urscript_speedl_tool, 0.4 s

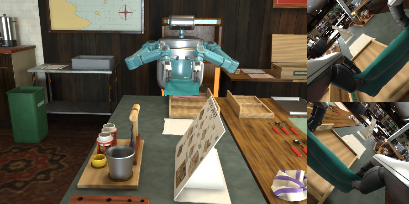R 106 426 1967, -1 100 0, -1 0 -100, 0, tips 15 40 123, 21 53 125, 4 54 124. L 299 426 1955, 0 100 0, 11 0 99, 0, tips 16 -40 123, 21 -53 124, 4 -53 124. Base. Camera 601, 0 28 96, 100 -1 0

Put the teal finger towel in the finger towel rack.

speedl(in_tool([0.000, 0.000, 0.000, 0.00, 0.00, 0.00]), a=5) # right
rq_move(255) # right
set_thumb([0.000, 0.000, 0.000]) # right
set_index([0.000, 0.000, 0.000]) # right
set_middle([0.000, 0.000, 0.000]) # right
speedl(in_tool([0.000, 0.000, 0.000, 0.00, 0.00, 0.00]), a=5) # left
rq_move(255) # left
set_thumb([0.000, 0.000, 0.000]) # left
set_index([0.000, 0.000, 0.000]) # left
set_middle([0.000, 0.000, 0.000]) # left
set_base([0.002, 0.158, -0.001])
